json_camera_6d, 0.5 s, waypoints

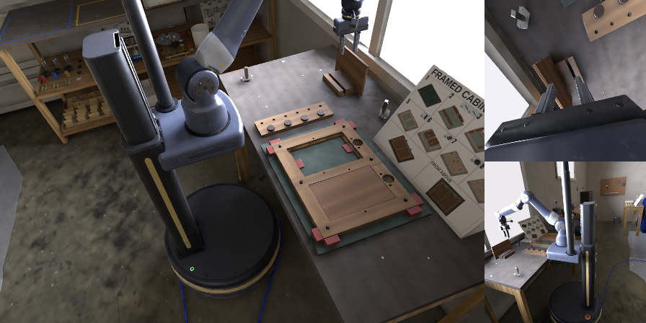R 399 -421 1200, 16 68 72, -98 21 1, 40. Base. Camera 846, -10 -67 -74
{"arm": {"position": [0.399, -0.421, 1.200], "rotation": [0.142, 0.702, -0.698, -0.978, 0.210, 0.012], "gripper": 0.040}, "base": [0.000, 0.000, 0.000]}

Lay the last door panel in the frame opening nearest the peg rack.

{"arm": {"position": [0.437, -0.451, 1.256], "rotation": [0.311, 0.681, -0.663, -0.945, 0.293, -0.142], "gripper": 0.040}, "base": [0.000, 0.000, 0.000]}
